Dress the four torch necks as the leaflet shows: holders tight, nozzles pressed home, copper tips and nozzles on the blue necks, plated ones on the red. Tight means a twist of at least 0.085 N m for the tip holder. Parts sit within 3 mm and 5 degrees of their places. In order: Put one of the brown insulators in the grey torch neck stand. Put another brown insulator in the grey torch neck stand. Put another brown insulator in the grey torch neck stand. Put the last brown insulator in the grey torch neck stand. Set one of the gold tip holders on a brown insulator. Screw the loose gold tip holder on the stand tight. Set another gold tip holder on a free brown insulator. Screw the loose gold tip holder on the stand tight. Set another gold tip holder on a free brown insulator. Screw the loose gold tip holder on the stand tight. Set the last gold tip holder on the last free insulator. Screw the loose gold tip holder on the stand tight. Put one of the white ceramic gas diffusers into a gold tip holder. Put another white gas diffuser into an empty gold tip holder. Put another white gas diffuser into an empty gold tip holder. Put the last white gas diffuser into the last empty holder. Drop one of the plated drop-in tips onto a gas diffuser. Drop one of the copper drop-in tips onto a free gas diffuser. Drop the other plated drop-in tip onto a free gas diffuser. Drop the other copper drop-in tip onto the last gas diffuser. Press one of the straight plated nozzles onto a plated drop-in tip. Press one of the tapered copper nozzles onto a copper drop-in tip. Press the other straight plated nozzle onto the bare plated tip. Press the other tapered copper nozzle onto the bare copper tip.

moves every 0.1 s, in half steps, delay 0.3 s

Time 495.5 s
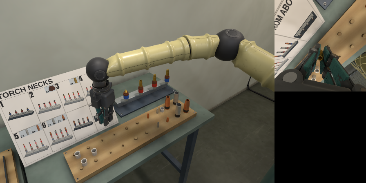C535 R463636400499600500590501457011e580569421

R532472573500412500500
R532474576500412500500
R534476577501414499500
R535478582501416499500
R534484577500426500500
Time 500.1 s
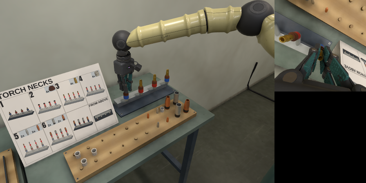C535 R481629443500600500424500435011e597546423

R501504499499610499500
R501504499499612499500
R501504499500612497500
R501504499500612497500
R501504499500608497500
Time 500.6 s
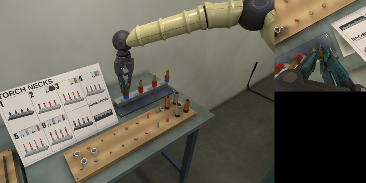C535 R481629443499600500403499525011e595540417

R503504500499588499500e490490487
R503504500499564499512
R503504500499532499500e497500500
hold
R499500499500502500500
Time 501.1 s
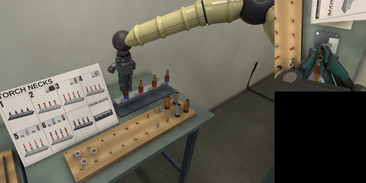C535 R481629443499600500462500592011e591533410

R499500499500490500500e504510510
R499498499500448500500e516528529
R501498501500406500500
R501500501500392500500
R500500500500390500500
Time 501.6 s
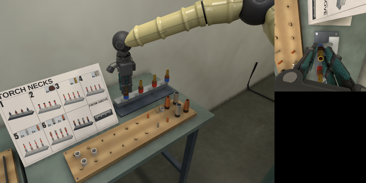C535 R481629443500600500463500593023e591533411

R499500499500390500500
R500500500500392500500
R500500500500392500500
R500500500500392500500
R499500499500392500500
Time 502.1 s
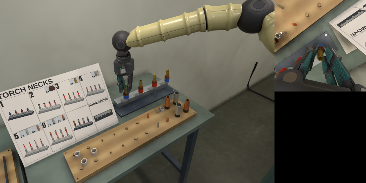C535 R481629443500600500402500518023e596543420

R499502499500392500500
R500500500500392500500e509524514
R500500500500394500500
R501498499500396500500
R500500500500398500500
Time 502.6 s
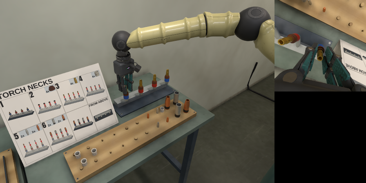C535 R481629443500600500433500426023e599552426

R500500500500398500500
R499500499499396499500
R499500499500396500500
R500500500500396500500
R501500499500396500500
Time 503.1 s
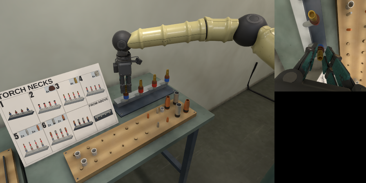C535 R482629443500600500524500403023e600559429

R500500500500396500500
R499500499500396500500
R500500500500398500500
R500498500500396500500
R500500500500396500500
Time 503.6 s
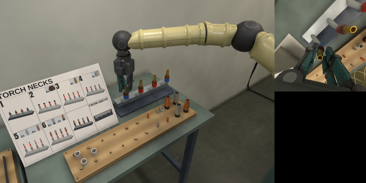C535 R481629443500600500594500466023e601565432

R499502499500404500500
R500500500501422499500
R501498499501446499477
R500500497500474500500
hold
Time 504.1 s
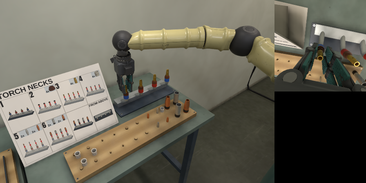C535 R481630443500600500584500554023e601571434

hold
R500500497500520500500e501484496
R499502499500562500500e497472492
R501502499500594500500
R501502499500604500500
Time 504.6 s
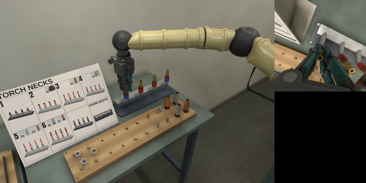C535 R481629443500600500574500567010e601571434

R501502499500604500500
R501502499500604500500
R501502499500604500500
R501502499500604500500
R501502499500606500500
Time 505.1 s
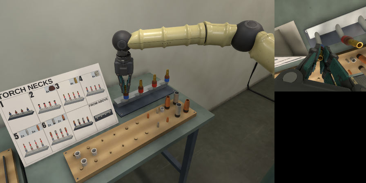C535 R481629443500600500599500487010e601565432

R501502499500606500500
R501502499500604500500e496470487
R501502499500604500500
R501502499500604500500
R501502499500604500500
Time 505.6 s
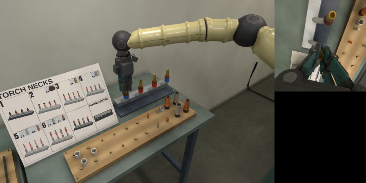C535 R481629443500600500545500411010e600559430

R501502499500606500500
R501502499500608500500
R501502499500610500500
R501504499500610500500e488466478
R501504499500608500500
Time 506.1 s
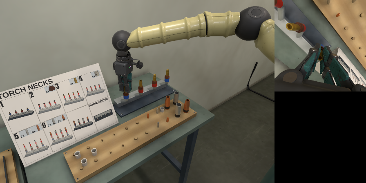C535 R481629443500600500451500413010e599552426

R501504499500610500500
R501504499500610500500
R501504499499612499500
R501504499500612497500
R501504499500614497500e477462461
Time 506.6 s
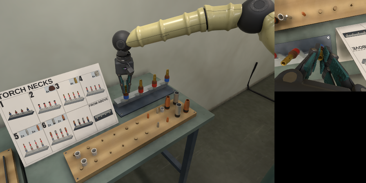C535 R481629443499600500400499497010e596543420

R501504499500614497500
R501504499500596497500
R503504500500572497512
R503504500501542499500
R503504500501518499500
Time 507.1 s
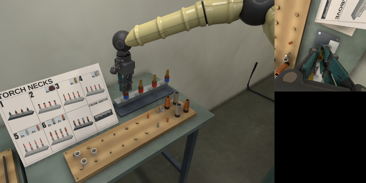C535 R481629443499600500446500584010e591534411

hold
hold
hold
R499500499499452499500e517522525
R499498499500406500500
R500500503499390501500
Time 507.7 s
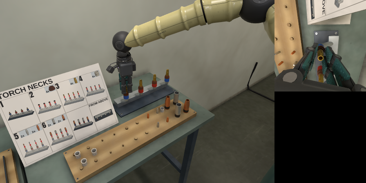C535 R482630443500600501471499596022e589531408

R500500500499390501500
R499500499500390500500
R499500499500390500500
R500500500500390500500
R501502499500392500500
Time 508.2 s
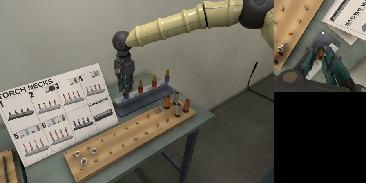C535 R481629443500600500413500549022e594539416

R500500500500394500500
R500500500500394500500e509526517
R500500500500394500500
R499498499500394500500
R500500500500394500500
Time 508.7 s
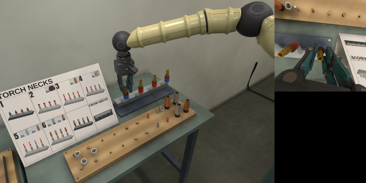C535 R481629443500600500413500451022e598548424

R500502500500394500500
R500500500500396500500
R499500499500394500500
R500500497500394500500
R500500500500396500500
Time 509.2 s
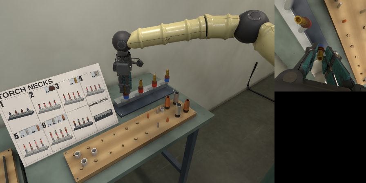C535 R481630443500600500494500400022e600556428

R500498500500394500500
R500500500500394500500
R500500500500394500500
R500500500500394500500
R500502500500396500500
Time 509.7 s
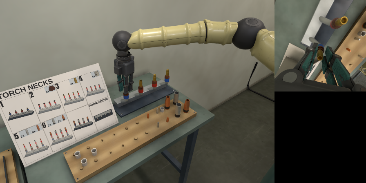C535 R481629443500600500580500440022e601563431

R499500499501398499500
R499500499501398499500
R500498497500400500500
R501500499500412500500e502524507
R500500500500430500477
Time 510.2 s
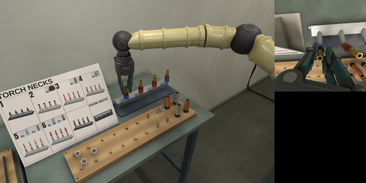C535 R482630443500600500594500534022e601569433

R499502501500456500500
R499498499500482500500
hold
R500498497500502500500
R500498497500532500500e500468492
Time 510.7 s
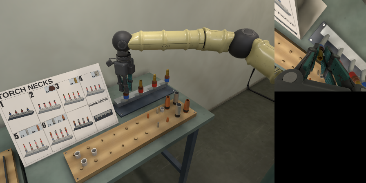C535 R481630443500600500549500587011e601573434

R501498499500572500500
R501498499500596500500e497468492
R501498499500604500500
R501500499500606500500
R501500499499606499500
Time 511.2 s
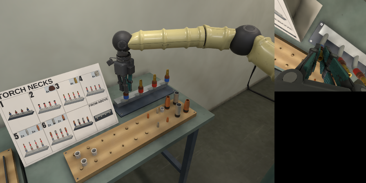C535 R481630443500600500568500573010e601569433

R501500499500606500500
R501500499500606500500
R501500499499608499500
R501500499499608499500
R501500499500606500500e494468486
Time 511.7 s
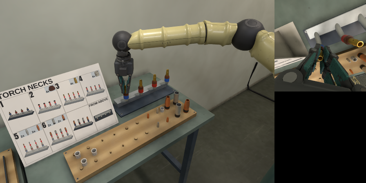C535 R481630443500600500599500484010e601563431

R501500499500606500500
R501500499500606500500
R501500499500606500500
R501500499499606499500
R501500499499606499500
